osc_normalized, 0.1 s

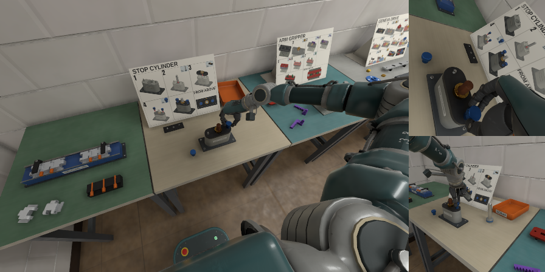R 510 -292 121, -1 -1 -100, 71 70 -1, 18, tips 16 30 125, 25 63 126, 6 63 124, -10 43 56, -22 42 51. Base. Head -20 55. Camera 120 -29 671, 54 -19 -82, -34 -94 0

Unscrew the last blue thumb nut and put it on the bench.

[0.001, -0.001, 0.003, 0.002, 0.001, 0.206, 0.94, 0.000, 0.000, 0.000, 0.000, 0.000, 0.000, 0.000, 0.000, 0.000, 0.000, 0.000, 0.000, 0.000, 0.000, 0.000, 0.000, 0.000, 0.000, 0.000, 0.000]
